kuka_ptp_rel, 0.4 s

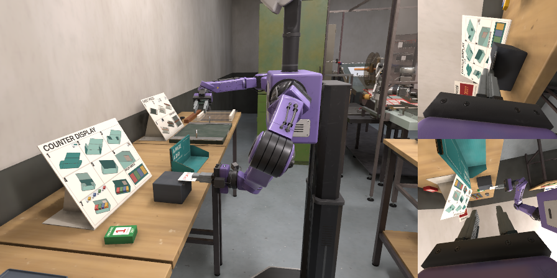R joints 96 82 80 108 -5 -76 -61, 454 -220 1135, 1 91 -42, -100 1 0, 40. L joints 45 73 66 134 -99 97 1, 389 226 964, 100 -8 0, 0 0 -100, 0. Torso joints 829. Base. Camera 178 1159 1374, 16 -95 -27, -99 -16 -3

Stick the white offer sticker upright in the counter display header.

L: PTP_REL {A1 -0.28, A2 1.16, A3 -0.52, A4 1.49, A5 -1.07, A6 0.41, A7 -0.57}
